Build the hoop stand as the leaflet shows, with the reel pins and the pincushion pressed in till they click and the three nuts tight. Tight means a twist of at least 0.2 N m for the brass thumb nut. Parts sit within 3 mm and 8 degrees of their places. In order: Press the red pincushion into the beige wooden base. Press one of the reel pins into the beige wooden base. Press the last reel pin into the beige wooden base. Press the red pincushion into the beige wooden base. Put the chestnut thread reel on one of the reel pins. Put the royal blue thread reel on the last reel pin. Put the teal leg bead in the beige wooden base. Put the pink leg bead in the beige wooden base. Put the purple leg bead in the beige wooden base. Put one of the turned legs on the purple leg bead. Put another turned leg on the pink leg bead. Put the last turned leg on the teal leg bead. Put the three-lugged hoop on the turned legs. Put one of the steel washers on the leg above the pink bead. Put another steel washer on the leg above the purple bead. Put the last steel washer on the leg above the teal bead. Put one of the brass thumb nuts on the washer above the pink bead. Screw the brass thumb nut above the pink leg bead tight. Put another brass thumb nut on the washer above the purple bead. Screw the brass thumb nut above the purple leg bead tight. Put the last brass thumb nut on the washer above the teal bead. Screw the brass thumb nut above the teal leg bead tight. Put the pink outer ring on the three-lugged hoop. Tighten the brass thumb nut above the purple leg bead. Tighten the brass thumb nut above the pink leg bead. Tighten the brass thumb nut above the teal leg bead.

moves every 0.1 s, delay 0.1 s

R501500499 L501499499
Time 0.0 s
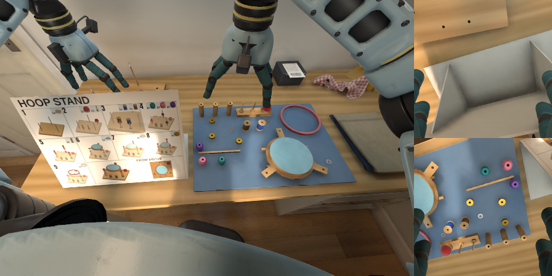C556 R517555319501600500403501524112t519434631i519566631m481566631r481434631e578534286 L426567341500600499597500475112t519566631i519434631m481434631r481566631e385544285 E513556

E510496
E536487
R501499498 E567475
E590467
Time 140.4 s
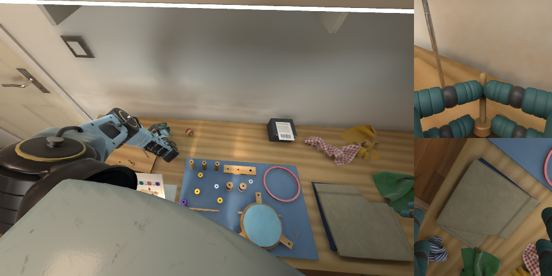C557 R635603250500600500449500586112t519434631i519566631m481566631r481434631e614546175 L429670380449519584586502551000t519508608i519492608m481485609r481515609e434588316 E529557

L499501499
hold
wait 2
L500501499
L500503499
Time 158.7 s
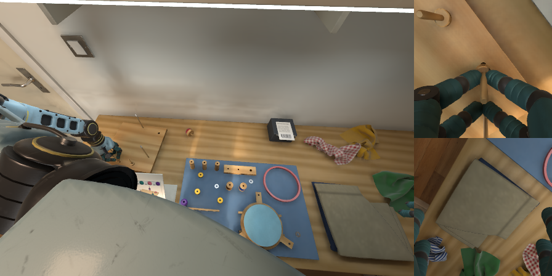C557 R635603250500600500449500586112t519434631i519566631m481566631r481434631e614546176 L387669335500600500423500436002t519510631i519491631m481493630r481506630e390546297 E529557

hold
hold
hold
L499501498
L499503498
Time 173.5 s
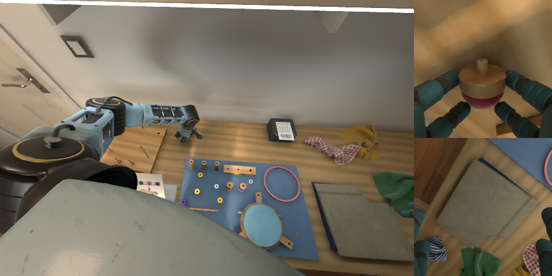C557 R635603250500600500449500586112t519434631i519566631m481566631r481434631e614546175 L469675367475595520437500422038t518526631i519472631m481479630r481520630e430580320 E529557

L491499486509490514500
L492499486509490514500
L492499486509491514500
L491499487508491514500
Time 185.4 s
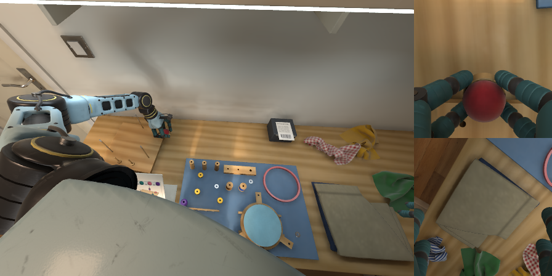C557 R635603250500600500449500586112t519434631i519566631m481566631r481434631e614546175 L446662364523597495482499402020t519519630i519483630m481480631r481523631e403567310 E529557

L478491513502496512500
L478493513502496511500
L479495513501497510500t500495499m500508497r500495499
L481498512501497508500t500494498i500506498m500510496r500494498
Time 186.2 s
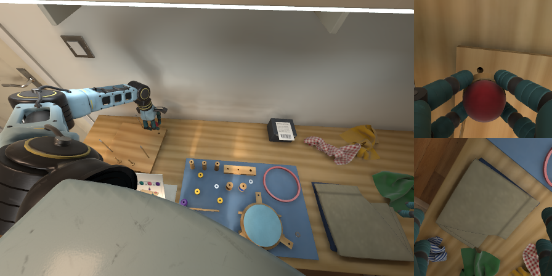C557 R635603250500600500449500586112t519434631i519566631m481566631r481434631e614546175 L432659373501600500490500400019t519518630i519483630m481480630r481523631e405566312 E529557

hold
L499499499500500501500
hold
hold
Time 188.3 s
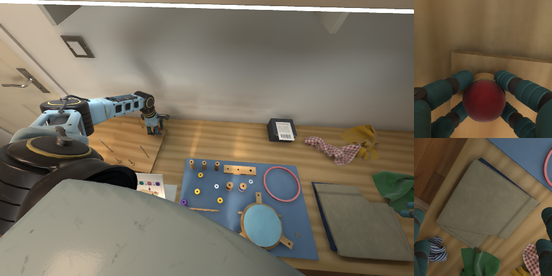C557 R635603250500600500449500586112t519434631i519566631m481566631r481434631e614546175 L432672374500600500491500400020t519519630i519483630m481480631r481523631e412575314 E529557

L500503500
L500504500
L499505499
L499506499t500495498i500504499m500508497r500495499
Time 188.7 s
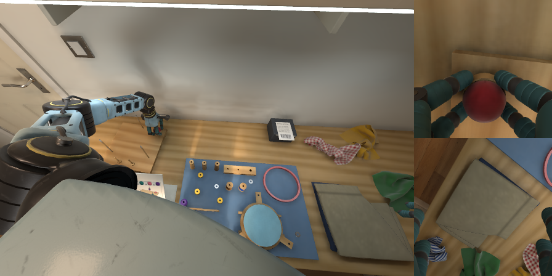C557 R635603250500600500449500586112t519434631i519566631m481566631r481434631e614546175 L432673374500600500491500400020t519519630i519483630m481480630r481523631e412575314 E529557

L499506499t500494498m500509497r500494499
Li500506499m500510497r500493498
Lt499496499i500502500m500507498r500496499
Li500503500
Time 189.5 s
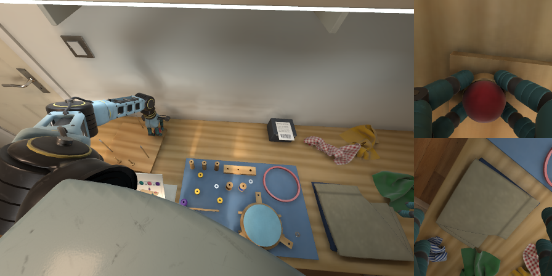C557 R635603250500600500449500586112t519434631i519566631m481566631r481434631e614546175 L432675374500600500491500400019t519518630i519483631m481480631r481522631e413576314 E529557

L499504500
L500504499t499487495i500517493m500522490r500481493
L499504499t499488495i500517492m500525488r500477491
L499505500t499490496i501514494m500522490r501480492
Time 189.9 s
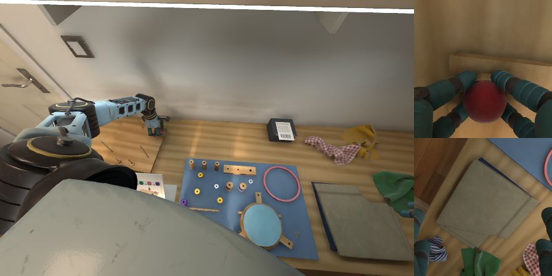C557 R635603250500600500449500586112t519434631i519566631m481566631r481434631e614546176 L432676374500600500491500400013t520515629i519486629m481482630r481522630e414577314 E529557

L499506500t499488496i501517493m501524489r501477491
L499507500t499486494i501519491m501527487r501475489
Li501519491
L499507500500500499500i501519491m501526487
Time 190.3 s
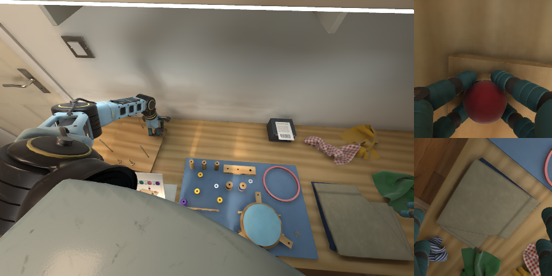C557 R635603250500600501449500586112t519434631i519566631m481566631r481434631e614546176 L432676375500600500491500400012t520515629i519486629m481482630r481522630e415578315 E529557

Lm501526488r501475490
hold
hold
L499505500t498489496i501515494m501522490r501478492
L499503500t498493498i501509496m501517493r501484495
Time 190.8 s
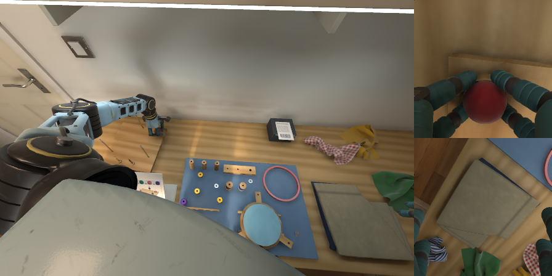C557 R635603250500600501449500586112t519434631i519566631m481566631r481434631e614546177 L432676375500600500491500400012t520515629i519486629m481482630r481522630e415578316 E529557

L499502500t498496499i501505498m501513495r501488497
L498501500t499497500i501502500m501510497r501491498
L499500500t499498500i501500501m501508498r501493499
L499499499t499499500i501499500m501506498r501495499
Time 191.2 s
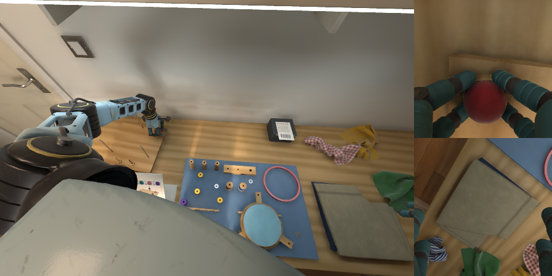C557 R635603250500600500449500586112t519434631i519566631m481566631r481434631e614546176 L432676375500600500491500400014t519516630i519485630m481482630r481523630e414577315 E529557

L499498499t499499500i501499500m501505498r501496499
L499497500t499500500i501498500m501505499r501496499
Li501499500m501504499r501497499e499495502
L499496499t499500500i501499500m501504499r501497499
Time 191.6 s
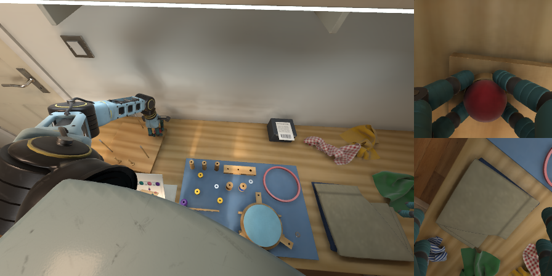C557 R635603250500600500449500586112t519434631i519566631m481566631r481434631e614546175 L432675374500600500491500400018t519517630i519483630m481481630r481524631e414577314 E529557

Li501499500m501503499r501498499
Li501500500m501503499r501498500
Li501500500m501503499r501498500
Li501500500m501502499r501499500
Li501500500m501502499r501498499
Lt500499500r501499500
Lm500501500
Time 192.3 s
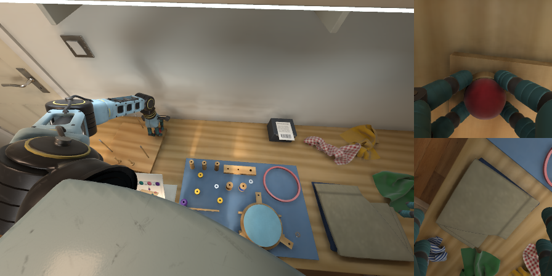C557 R635603250500600500449500586112t519434631i519566631m481566631r481434631e614546175 L432674374500600500491500400021t519519631i519482630m481480630r481524631e413575315 E529557

Lt500501500i500499500m500499500r500501500
Lt500503500i500497500m500497500r500503500
Lt500505500i500494500m500495500r500506500
Lt500513500i500488500m500489500r500510500
Lt500513499r500506500
Lt500508500i500492500r500503500
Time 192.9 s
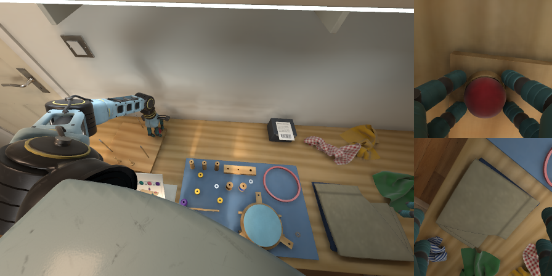C557 R635603250500600500449500586112t519434631i519566631m481566631r481434631e614546175 L432674374500600500491500400038t519528631i519474631m481473630r481531631e413575315 E529557

Lt500501500
hold
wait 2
L500497500
L499494500
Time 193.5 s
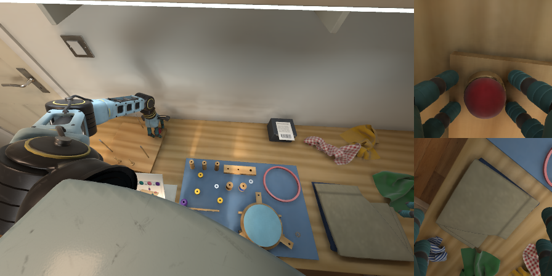C557 R635603250500600500449500586112t519434631i519566631m481566631r481434631e614546175 L432674374500600500491500400047t519532631i519468630m481468630r481532631e413575315 E529557

L499488500
L500483499
L501478498500501500500
L504475495
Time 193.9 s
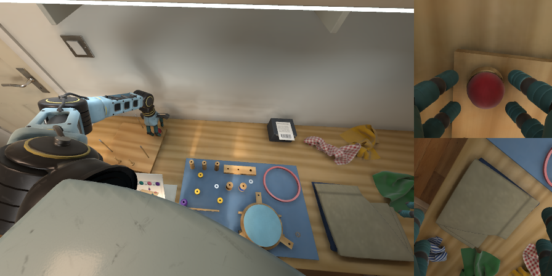C557 R635603250500600500449500586112t519434631i519566631m481566631r481434631e614546175 L432670374500600500491500400047t519532631i519468630m481468630r481532631e411573314 E529557

L510474491500503500500
L518475487500505500500
L527479481500508500500
L534484476500510500500
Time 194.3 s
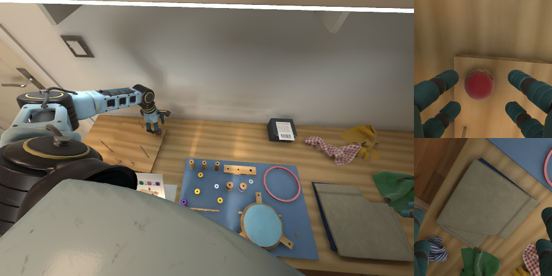C557 R635603250500600500449500586112t519434631i519566631m481566631r481434631e614546175 L437661371500600501486501401047t519532631i519468630m481468630r481532631e406568313 E529557

L540488471499512500500
L543490469499513500500
L545490469499513500500
L545490469500513500500
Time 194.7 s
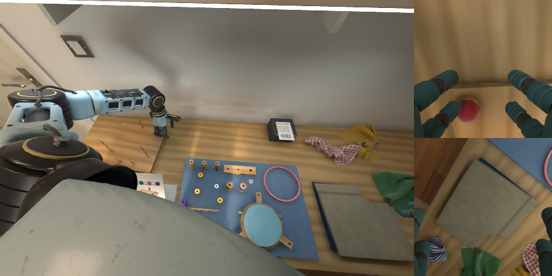C557 R635603250500600500449500586112t519434631i519566631m481566631r481434631e614546175 L451656361499600501472500404047t519532631i519468630m481468630r481532631e404566312 E529557

L544491469500513500500
L543492469499513500500
L543493469499513499500
L543493469500513500500e516509509
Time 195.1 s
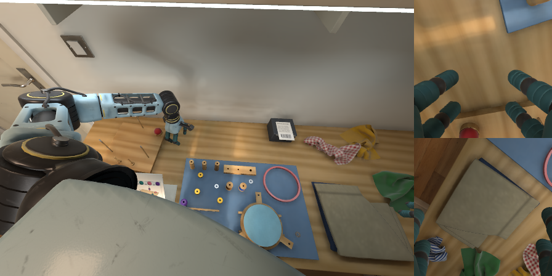C557 R635603250500600500449500586112t519434631i519566631m481566631r481434631e614546176 L467653350499600501457500410047t519532631i519468630m481468630r481532631e407568313 E529557

L544494469500513500500
L543495469500512500500t500499500i500501500m500501500r500499500
L542496468499511499500i500500501m500500501
L541497466499510499500i500501500m500501500
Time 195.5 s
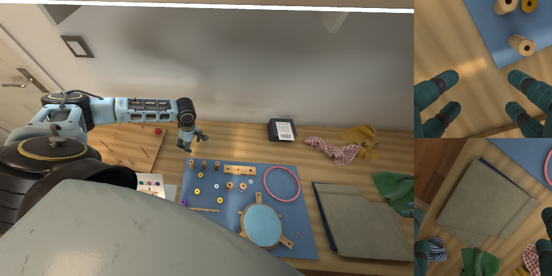C557 R635603250500600500449500586112t519434631i519566631m481566631r481434631e614546175 L482652339499600501443500418047t519532631i519469631m481469630r481532631e413572316 E529557

L540499464500509500500
L539501462500509500500i500501500m500501500r500499500
L538501461500508500500
L539501462500508499500
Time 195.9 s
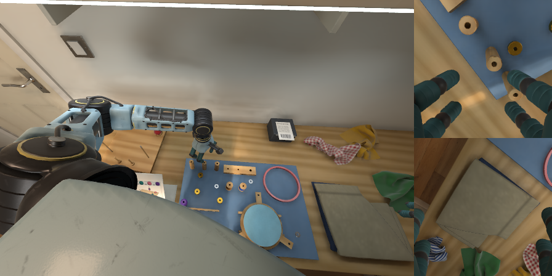C557 R635603250500600500449500586112t519434631i519566631m481566631r481434631e614546175 L497652326499600501434500425046t519531631i519469631m481469631r481531631e422578319 E529557

L539502463500508499500t500497500i500504500m500504500r500496500e536516503
L538504464500508499500t500499500i500500501m500500501r500499500e538515502
L533507467500507500500i500499500
L527511470500506500500i500499500m500499500
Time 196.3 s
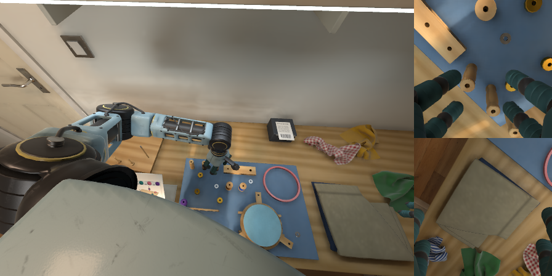C557 R635603250500600500449500586112t519434631i519566631m481566631r481434631e614546176 L511653313499600501427500432043t519530631i519471631m481471631r481530631e435584320 E529557

L521516476499504499500
L516520481499503499500
L511520487
L507519490
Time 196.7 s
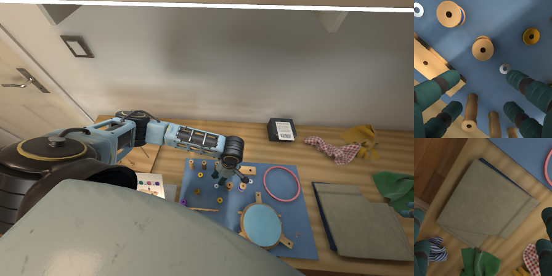C557 R634603250500600500449500586112t519434631i519566631m481566631r481434631e614546176 L519659305499600500423500436044t519530631i519470631m481470631r481530631e444590317 E529557

L504514493
L502509496
hold
hold
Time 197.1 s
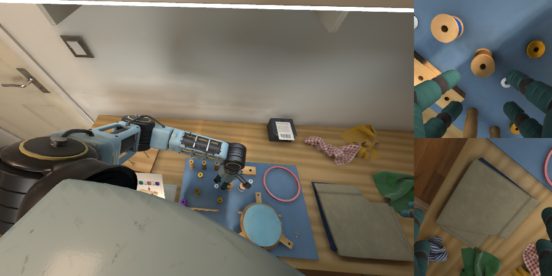C557 R634603250500600500449500586112t519434631i519566631m481566631r481434631e614546176 L521664303499600500423500436044t519530631i519470631m481470631r481530631e447592315 E529557

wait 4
L498500500
hold
hold
hold
L499502500
L499505500
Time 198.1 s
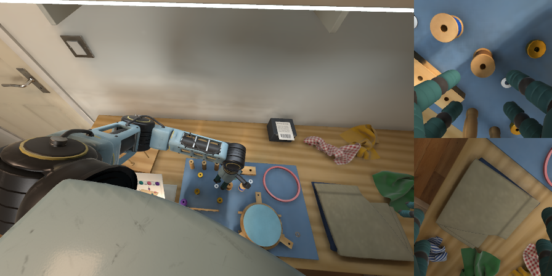C557 R634603250500600500449500586112t519434631i519566631m481566631r481434631e614546176 L521664303500600500423500436044t519530631i519470631m481470631r481530631e447592315 E529557

L499509499
L499513499i500501500m500501500r500499500
L500517499t500497499i500505499m500504499r500495499
L500519500t500497500i500502500m500502500r500497500
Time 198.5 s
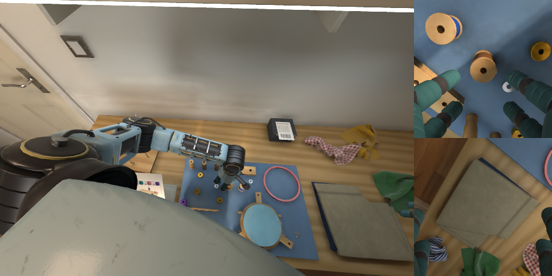C557 R634603250500600500449500586112t519434631i519566631m481566631r481434631e614546176 L521668303499600500423500436043t519530631i519470631m481470631r481530631e448593314 E529557

L500517500i500504500m500504500r500496500
L499515500t500501500i500500501m500500501r500500501
L498511499t500498500i500505500m500504500r500496500
L498508499t500499500i500499500m500499500r500501500
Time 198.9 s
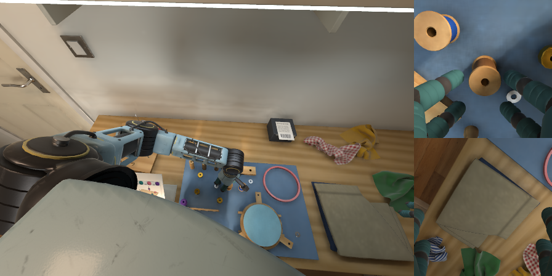C557 R634603250500600500449500586112t519434631i519566631m481566631r481434631e614546176 L521674303499600500423500436038t519528631i519473631m481473631r481526631e449595313 E529557

Li500499500m500499500
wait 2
Lt500496500i500505500m500505500r500495500
Lr500495500
Lt500496500i500505500m500505500r500495500
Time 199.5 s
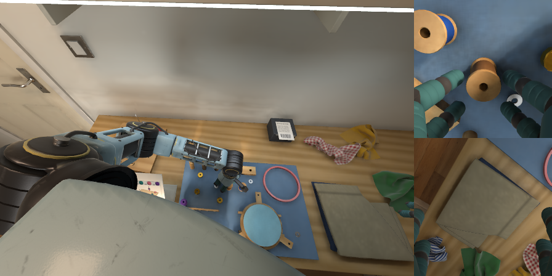C557 R634603250500600500449500586112t519434631i519566631m481566631r481434631e614546176 L521675303500600500423500436035t519526631i519474631m481474631r481526631e449596312 E529557

Lt500496500i500505500m500505500r500495500
Lt500496500i500505500m500505500r500495500
Lt500496500i500505500m500505500r500495500
Lt500501500i500501500m500505500r500495500
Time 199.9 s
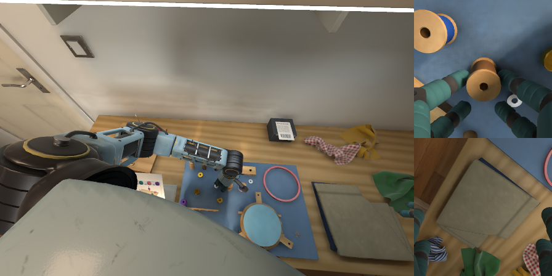C557 R634603250500600500449500586112t519434631i519566631m481566631r481434631e614546176 L521675303500600500423500436024t519520631i519480631m481480631r481520631e449596312 E529557

Lm500505500r500495500
Lm500505500r500495500
Lm500505500r500495500
Lm500505500r500495500
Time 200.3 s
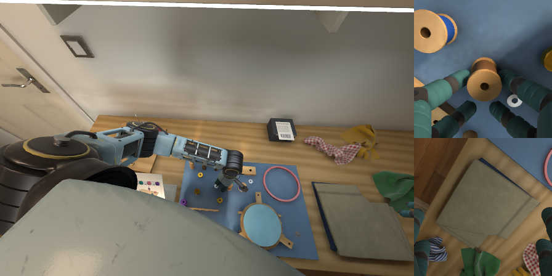C557 R634603250500600500449500586112t519434631i519566631m481566631r481434631e614546176 L521675303500600500423500436024t519521631i519481631m481486631r481514631e449596312 E529557

Lm500505500r500495500
Lm500505500r500495500
Lm500505500r500495500
Li500503499m500501499r500499499
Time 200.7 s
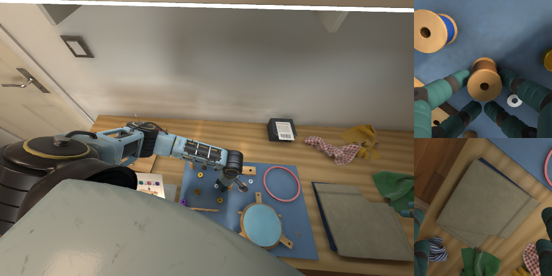C557 R634603250500600500449500586112t519434631i519566631m481566631r481434631e614546176 L521675303500600500423500436024t519522631i519481631m481492631r481508631e449596312 E529557

L499498499t500496499i500508497m500505497r500495497
L499495499i500508498
L499490499i500506498
L499486500i500505499
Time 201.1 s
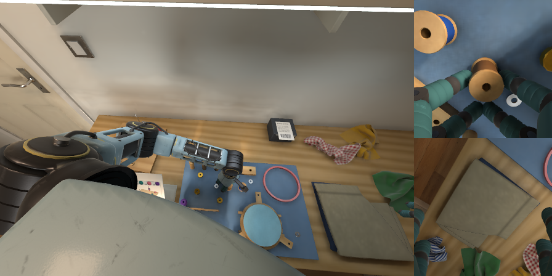C557 R634603250500600500449500586112t519434631i519566631m481566631r481434631e614546176 L521675303500600500423500436022t519521631i519483631m481494630r481506630e449596312 E529557

L498481500
L496478500e496491508
L492475504
L487474509
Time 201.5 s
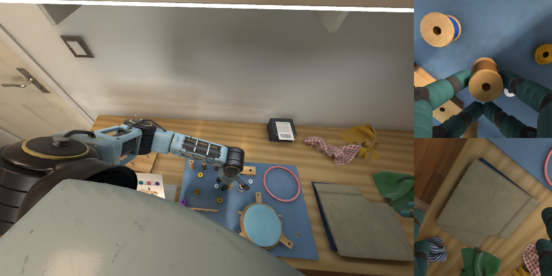C557 R634603250500600500449500586112t519434631i519566631m481566631r481434631e614546176 L521669303500600500423500436022t519521631i519483631m481494630r481506630e448594314 E529557

L480474514
L474475518
L467474522
L462475524
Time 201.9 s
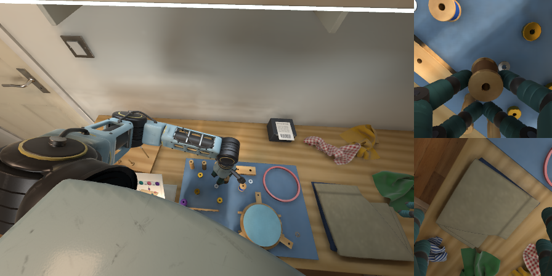C557 R634603250500600500449500586112t519434631i519566631m481566631r481434631e613546176 L515659307500600500423500436022t519521631i519483631m481494630r481506630e440589317 E529557

L459476525
L458479525
L456481524
L453482522
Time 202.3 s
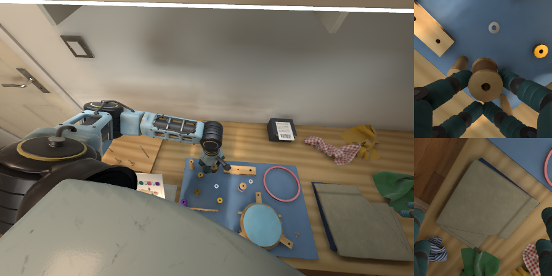C557 R635603250500600500449500586112t519434631i519566631m481566631r481434631e614546175 L501651316500600500423501436022t519521631i519483631m481494630r481506630e426581319 E529557

L451484519
L449485517
L448487516
L447488516
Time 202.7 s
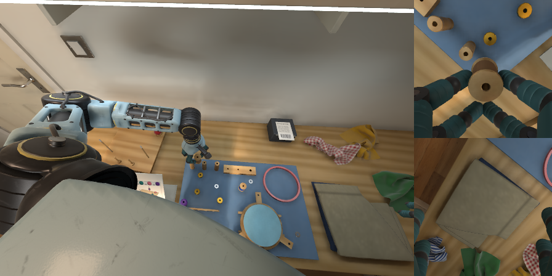C557 R635603250500600500449500586112t519434631i519566631m481566631r481434631e614546175 L485645324500600500423501436022t519521631i519483631m481494630r481506630e411570316 E529557

L446489515
L446489515
L446490514
L447490513
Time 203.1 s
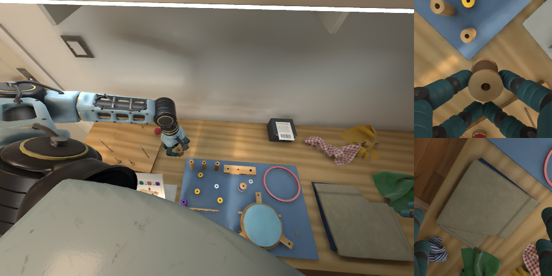C557 R635603250500600500449500586112t519434631i519566631m481566631r481434631e614546176 L466640330500600500423500436022t519521631i519483631m481494630r481506630e398557308 E529557

L448491512
L449492511
L450494509
L450495507e490477477
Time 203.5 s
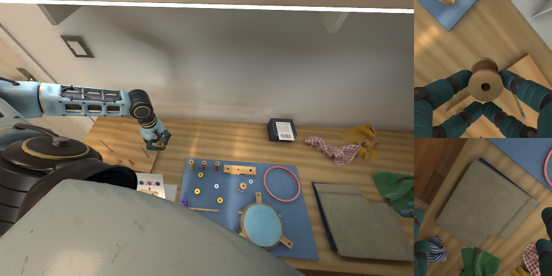C557 R635603250500600500449500586112t519434631i519566631m481566631r481434631e614546176 L447637334500600500423500436022t519521631i519483631m481494630r481506630e391544299 E529557

L449496505e491479477
L448497503
L446500502
L445503501
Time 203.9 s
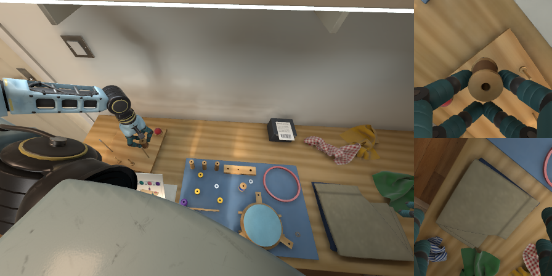C557 R635603250500600500449500586112t519434631i519566631m481566631r481434631e614546176 L429636337500600500423500436022t519521631i519483631m481494630r481506630e387536291 E529557

L447505500
L452508498
L457511496
L460515494
